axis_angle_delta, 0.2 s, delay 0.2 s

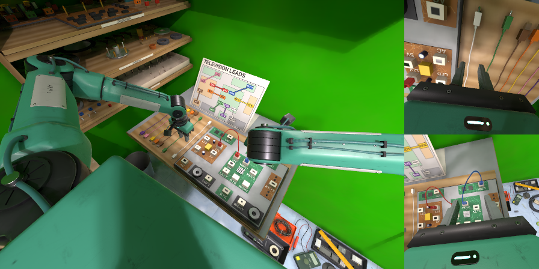R 511 27 249, 64 -6 -77, -10 -100 0, 55. L 500 387 84, 8 -1 -100, 11 99 0, 28. Base. Head 32 50. Camera 121 43 706, 54 34 -77, 53 -85 0

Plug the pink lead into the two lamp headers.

right position: 0.0 0.0 0.0
left position: -3.2 11.4 -0.5; rotation: 0.11 0.99 0.00 24.4
base: 0.0 0.0 0.0
head: 0.0 -0.1
